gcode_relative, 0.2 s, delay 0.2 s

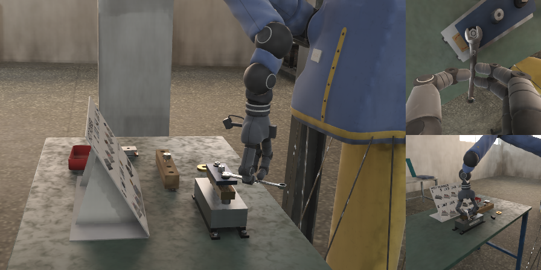R 582 328 140, -5 -4 -100, -74 -67 6, 5, tips 0 -16 159, 15 12 160, -15 12 160. Base. Camera 1184 1356 604, -39 -88 -29, -92 39 5

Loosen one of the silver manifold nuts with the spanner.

G91 G1 X-5.5 Y-9.1 Z0.5 A-0.1 B0.0 C8.0 S0.0
